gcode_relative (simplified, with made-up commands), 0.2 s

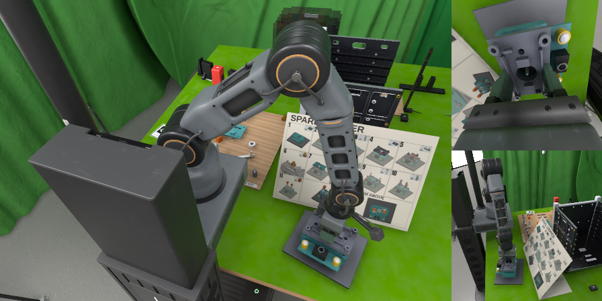R 106 -371 109, 0 0 -100, -97 23 0, 55. Base. Camera -363 -300 851, 63 31 -71, 37 -93 -7

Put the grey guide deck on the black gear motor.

G91 G1 X-0.4 Y0.2 Z-1.4 A0.0 B0.0 C-0.3 S45.5
